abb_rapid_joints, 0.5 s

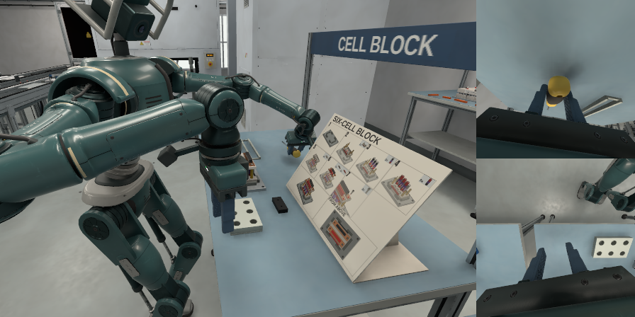R joints 74 82 -63 117 -87 101 7, 364 -382 187, 0 0 -100, -47 88 0, 40. L joints 86 15 -112 48 -100 95 -42, 580 276 47, -13 54 -83, -97 -24 0, 33. Torso joints 430. Base. Camera 425 -765 484, -8 91 -42, 100 8 -1
T_ROB_R: MoveAbsJ [73.6,82.1,-62.6,117.2,-87.0,101.0,6.9], vmax, fine, tool0;
T_ROB_R: g_MoveTo 39.6;
T_ROB_L: MoveAbsJ [86.2,15.3,-112.5,47.5,-99.8,94.7,-42.5], vmax, fine, tool0;
T_ROB_L: g_MoveTo 32.8;
Set_torso [430.1];
Set_base [0.0,0.0,0.0];

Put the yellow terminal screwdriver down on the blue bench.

T_ROB_L: MoveAbsJ [82.5,11.5,-113.4,39.5,-100.5,93.3,-44.5], vmax, fine, tool0;
T_ROB_L: g_MoveTo 0.0;
Set_base [0.0,0.1,0.0];
